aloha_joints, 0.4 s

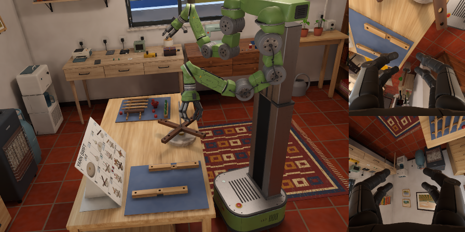R joints 68 7 60 80 152 131 28, 358 -654 470, 55 -47 -69, 66 75 0, 70, tips 18 -43 147, 18 43 146, -18 43 146, -18 -43 147. L joints -18 -16 62 74 79 166 121, 469 183 238, 11 34 -93, -97 -17 -18, 37, tips 19 27 146, 18 -26 146, -18 -26 146, -18 26 147. Torso joints 832. Base. Camera 865 1476 1032, -20 -85 -50, -96 27 -7
[-0.315, -0.271, 1.087, 1.285, 1.373, 2.900, 2.110, 0.29, 0.019, 0.027, 0.146, 0.018, -0.026, 0.146, -0.018, -0.026, 0.146, -0.018, 0.026, 0.147, 1.189, 0.123, 1.040, 1.399, 2.661, 2.283, 0.494, 0.55, 0.018, -0.043, 0.147, 0.018, 0.043, 0.146, -0.018, 0.043, 0.146, -0.018, -0.043, 0.147, 0.832, 0.000, 0.000, 0.000]

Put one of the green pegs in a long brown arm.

[-0.294, -0.274, 1.076, 1.304, 1.389, 2.891, 2.102, 0.29, 0.019, 0.026, 0.146, 0.018, -0.026, 0.146, -0.018, -0.025, 0.146, -0.018, 0.026, 0.147, 1.178, 0.098, 1.063, 1.421, 2.640, 2.302, 0.488, 0.55, 0.018, -0.042, 0.147, 0.018, 0.043, 0.146, -0.018, 0.043, 0.146, -0.018, -0.043, 0.147, 0.832, 0.006, -0.084, 0.102]
